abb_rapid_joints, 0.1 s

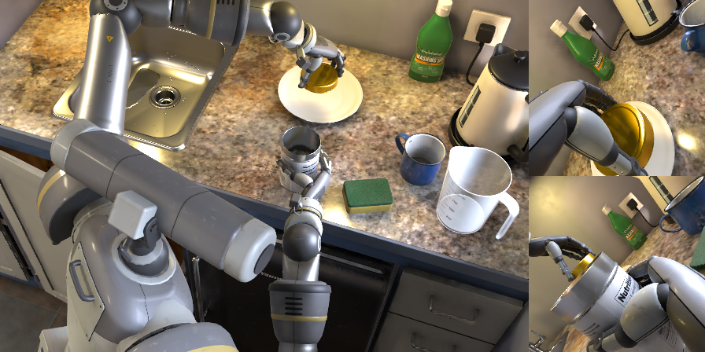R joints 58 6 -51 108 -164 30 -78, 605 213 74, -3 100 0, 100 3 1, 75, tips 13 -5 104, 18 86 105, 4 79 106, -10 80 103, -24 89 85. L joints -12 124 37 96 94 -48 35, 721 343 135, -1 0 -100, -100 0 1, 79, tips 12 8 104, 17 -82 105, 3 -84 106, -11 -81 102, -23 -79 90. Torso joints 145. Camera 137 -519 1137, 28 54 -80, 90 -44 2
T_ROB_R: MoveAbsJ [57.5,6.0,-51.2,108.0,-164.4,29.7,-77.8], vmax, fine, tool0;
T_ROB_R: g_MoveTo 74.5;
T_ROB_R: Set_thumb [12.8,-4.5,104.3];
T_ROB_R: Set_index [18.0,86.1,105.2];
T_ROB_R: Set_middle [4.2,79.2,105.8];
T_ROB_R: Set_ring [-9.9,80.2,102.7];
T_ROB_R: Set_little [-23.7,89.0,84.8];
T_ROB_L: MoveAbsJ [-11.6,123.7,37.2,96.0,94.4,-47.7,34.8], vmax, fine, tool0;
T_ROB_L: g_MoveTo 78.8;
T_ROB_L: Set_thumb [12.1,8.2,103.9];
T_ROB_L: Set_index [16.9,-82.4,105.4];
T_ROB_L: Set_middle [3.3,-84.1,105.6];
T_ROB_L: Set_ring [-11.2,-81.0,102.3];
T_ROB_L: Set_little [-23.3,-79.2,90.2];
Set_torso [144.9];

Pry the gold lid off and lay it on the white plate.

T_ROB_R: MoveAbsJ [57.5,6.1,-51.3,107.9,-164.3,29.6,-77.9], vmax, fine, tool0;
T_ROB_R: g_MoveTo 59.4;
T_ROB_R: Set_thumb [10.0,34.8,102.3];
T_ROB_R: Set_index [16.7,69.0,108.2];
T_ROB_R: Set_middle [4.1,67.4,104.0];
T_ROB_R: Set_ring [-9.8,75.1,102.9];
T_ROB_L: MoveAbsJ [-14.9,124.1,37.5,92.1,95.4,-45.4,31.6], vmax, fine, tool0;
T_ROB_L: g_MoveTo 64.1;
T_ROB_L: Set_thumb [12.7,-32.7,104.9];
T_ROB_L: Set_index [15.8,-62.2,106.5];
T_ROB_L: Set_middle [3.6,-71.1,105.5];
T_ROB_L: Set_ring [-10.0,-73.9,103.0];
T_ROB_L: Set_little [-23.4,-79.1,90.3];
